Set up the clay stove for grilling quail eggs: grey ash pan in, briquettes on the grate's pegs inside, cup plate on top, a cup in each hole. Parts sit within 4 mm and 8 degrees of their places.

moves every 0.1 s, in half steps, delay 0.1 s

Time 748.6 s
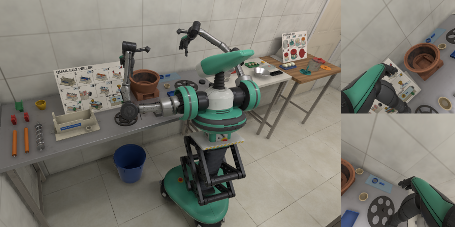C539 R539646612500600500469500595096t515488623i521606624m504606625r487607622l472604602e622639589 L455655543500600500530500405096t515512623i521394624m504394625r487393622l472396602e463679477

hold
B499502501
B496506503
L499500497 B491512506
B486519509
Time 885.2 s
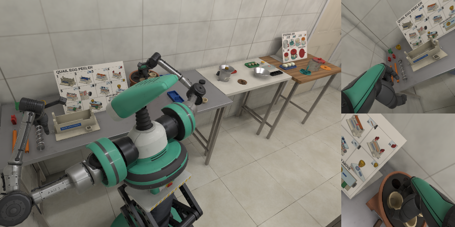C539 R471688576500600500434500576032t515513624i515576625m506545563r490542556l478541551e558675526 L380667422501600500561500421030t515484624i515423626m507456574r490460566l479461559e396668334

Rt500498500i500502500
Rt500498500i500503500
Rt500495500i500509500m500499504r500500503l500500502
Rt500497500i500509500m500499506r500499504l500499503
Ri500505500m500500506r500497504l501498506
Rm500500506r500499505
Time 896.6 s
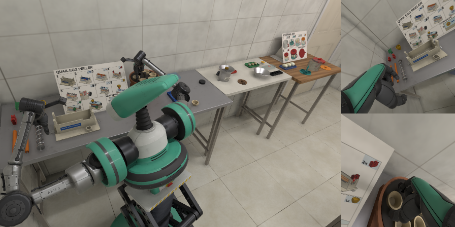C539 R460688585501600500481500598040t515509624i515584625m506544567r490540558l478540553e535678531 L380667422501600500561500421030t515484624i515423626m507456574r490460566l479461559e396668333

R500496500m500500505l500500502
R500482500m500500504r500500502l500500502
R503464499
R518446496500496500500r500500502
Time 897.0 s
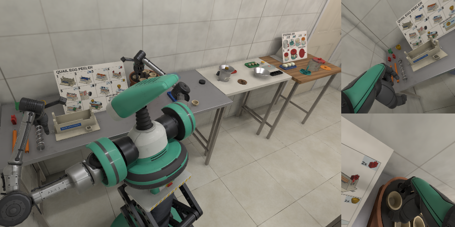C539 R460685585501600500481500598040t515509624i515584625m506544573r490540562l478539557e534676531 L380667422501600500561500421030t515484624i515423626m507456574r490460566l479461559e396668334

R540440489500490500500m500500501r500500502l500500502
R571454486500484500500r500500502
R598472482500478500500r500500502
R610482481499476502500l501500501
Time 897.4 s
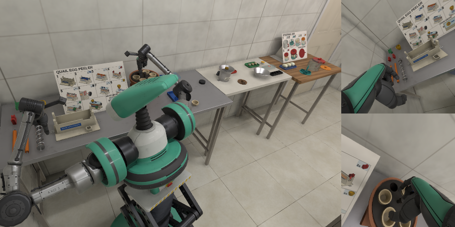C539 R470675582501600500472500596040t515509624i515584625m506544574r490540565l478539559e545675530 L380667422501600500561500421030t515484624i515423626m507456574r490460566l479461559e396668333

R610484481499474502500
R606488479498474499500
R606496479498474499500
R608504480498474499500
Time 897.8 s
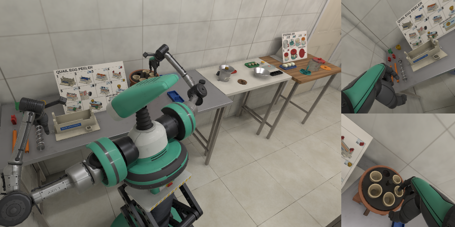C539 R493672577500600500455500589040t515509624i515584625m506544574r490540566l479539560e568673521 L380667422501600500561500421030t515484624i515423626m507456574r490460566l479461559e396668333

R607512482500474500500
R607520482499474502500e599454407
R606530484497474501500e583464403
R603540484499476502500e568474405
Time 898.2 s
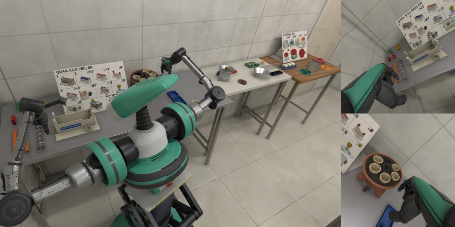C539 R516676573500600500438500579040t515509624i515584625m506544574r490540566l479539560e589665502 L380667422501600500561500421030t515484624i515423626m507456574r490460566l479461559e396668334

R601550484500478500500e554482411
R598556482500478500500
R593562483497478501500
R585564484497480501500
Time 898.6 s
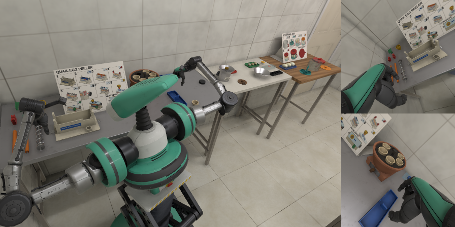C539 R537687569500600501426500567040t515509624i515584625m506544574r490540566l479539560e599663484 L380667422501600500561500421030t515484624i515423626m507456574r490460566l479461559e396668334

R584568483498480499500
R584570483500480500500
R583568485500480500500
R575560487501482498500
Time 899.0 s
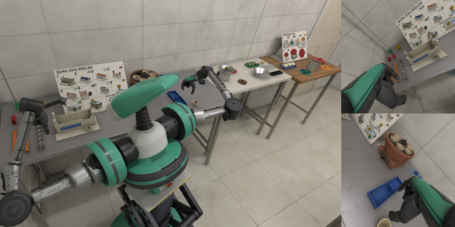C539 R555702565499600500417499555040t515509624i515584625m506544574r490540566l479539560e602666475 L380667422501600500561500421030t515484624i515423626m507456574r490460566l479461559e396668334

R562550490499486497500
R542536493498490499500
R525524495500494500500
R513512498500496500500
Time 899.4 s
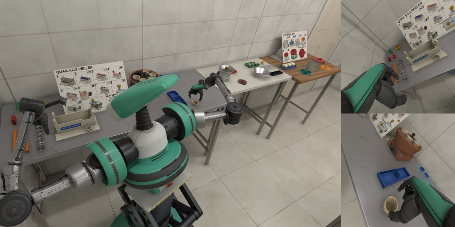C539 R566711563500600500412500547040t515509624i515584625m506544574r490540566l479539560e603669472 L380667422501600500561500421030t515484624i515423626m507456574r490460566l479461559e396668334

hold
hold
hold
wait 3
R498500499
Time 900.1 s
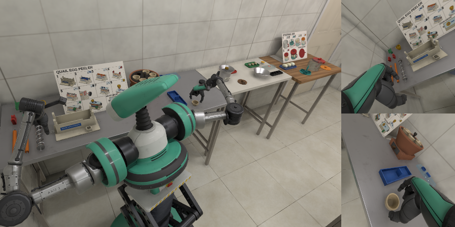C539 R568712563500600500411500546040t515509624i515584625m506544574r490540566l479539560e603669472 L380667422501600500561500421030t515484624i515423626m507456574r490460566l479461559e396668334

hold
hold
hold
R502512501t500496500i500504500
R501524503501500498500
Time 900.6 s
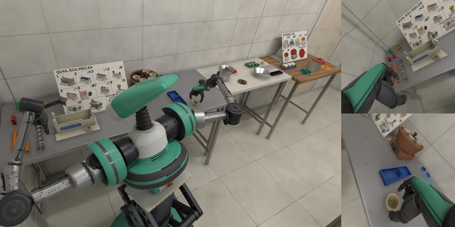C539 R567713563500600500411500546040t515509624i515584625m506544574r490540566l479539560e603669472 L380667422501600500561500421030t515484624i515423626m507456574r490460566l479461559e396668334

R501528503
R499524502
R500514500i500501500
hold
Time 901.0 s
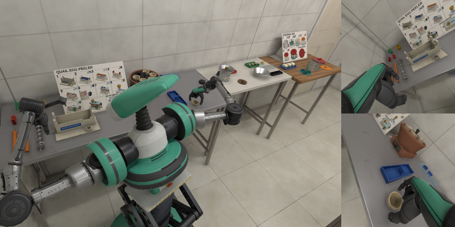C539 R567718563501600500411501546045t515506624i515588625m506544574r490540566l479539560e603670473 L380667422501600500561500421030t515484624i515423626m507456574r490460566l479461559e396668334

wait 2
Rt500505500i500495500
hold
Ri500495500
Rt500504500i500495500
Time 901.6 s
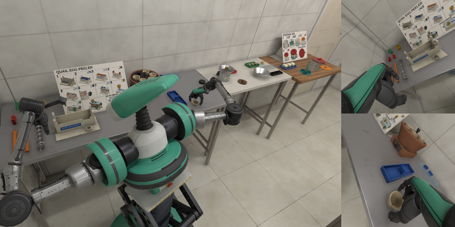C539 R567718563501600500411500546040t515509624i515584625m506544574r490540566l479539560e603670473 L380667422501600500561500421030t515484624i515423626m507456574r490460566l479461559e396668334

Rt500504500i500495500
Rt500504500i500495500
Rt500503500i500495500
Rt500503500i500495500
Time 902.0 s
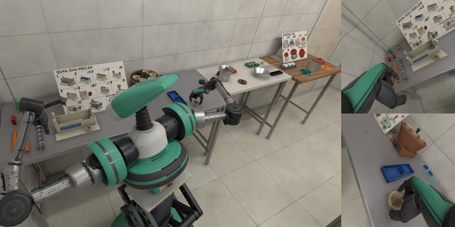C539 R567718563501600500411500546033t515513624i515579625m506544574r490540566l479539560e603670473 L380667422501600500561500421030t515484624i515423626m507456574r490460566l479461559e396668334

Rt500499500i500499500
Rt500505500i500495500m500500499
Rt501511499i501490499m500500497r500500497l500500497
Rt501515498i502486498
